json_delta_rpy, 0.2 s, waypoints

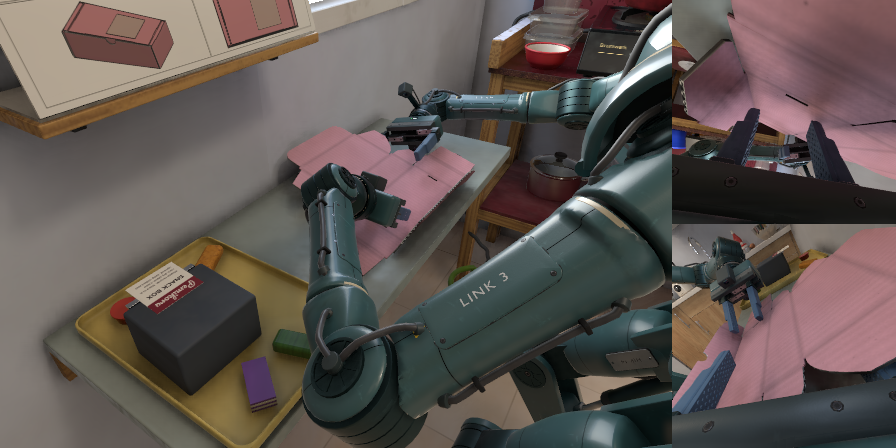R 537 -94 56, -12 98 -17, 96 7 -27, 108. L 435 65 42, 6 -82 -57, 100 7 0, 50. Base. Camera 68 621 475, 54 -61 -58, -76 -65 -2

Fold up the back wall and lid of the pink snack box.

{"right": {"position": {"x": 0.2, "y": 0.0, "z": 0.1}}, "left": {"position": {"x": 0.0, "y": 0.1, "z": -3.2}}}
